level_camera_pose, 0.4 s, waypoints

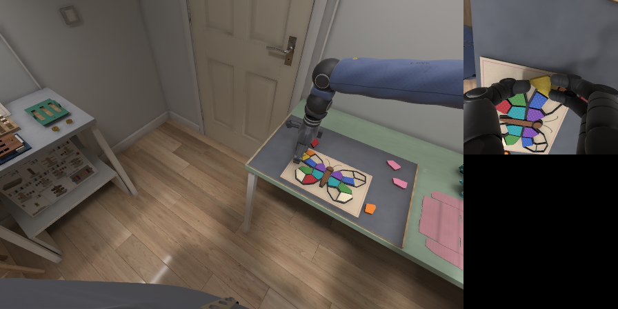R 280 667 593, -1 100 2, 45 -1 89, 31, tips 0 -29 158, 15 25 160, -15 25 160. Camera 713, 0 75 66, 100 0 0
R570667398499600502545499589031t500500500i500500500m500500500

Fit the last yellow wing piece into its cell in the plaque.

R602666379499600502546499589017t500503498i500497499m500497499
